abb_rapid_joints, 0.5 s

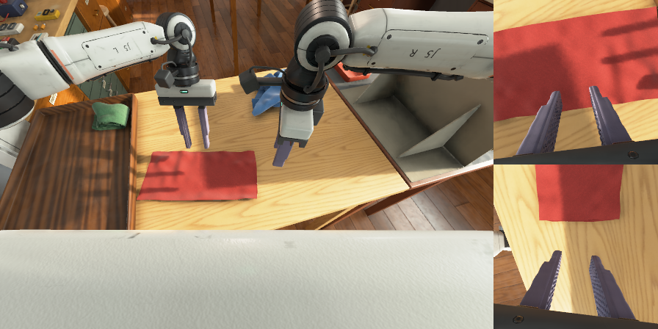R joints 92 31 -91 114 -88 87 0, 387 -77 130, 1 4 -100, 99 -13 0, 40. L joints 83 25 -91 74 -79 99 -131, 457 141 75, -35 0 -94, 1 100 0, 40. Torso joints 355. Base. Head 0 60. Camera 137 0 507, 50 0 -87, 0 -100 0
T_ROB_R: MoveAbsJ [92.4,31.0,-91.0,113.5,-88.1,86.8,0.2], vmax, fine, tool0;
T_ROB_R: g_MoveTo 40.1;
T_ROB_L: MoveAbsJ [83.2,24.9,-90.5,73.8,-79.4,98.6,-130.8], vmax, fine, tool0;
T_ROB_L: g_MoveTo 39.9;
Set_torso [355.0];
Set_base [0.0,0.0,0.0];
Set_head [0.1,59.9];

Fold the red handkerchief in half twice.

T_ROB_R: MoveAbsJ [91.2,22.4,-91.7,114.7,-93.1,84.3,30.4], vmax, fine, tool0;
T_ROB_L: MoveAbsJ [82.0,23.8,-90.9,70.8,-79.4,98.5,-132.3], vmax, fine, tool0;
Set_base [0.0,-0.1,0.0];
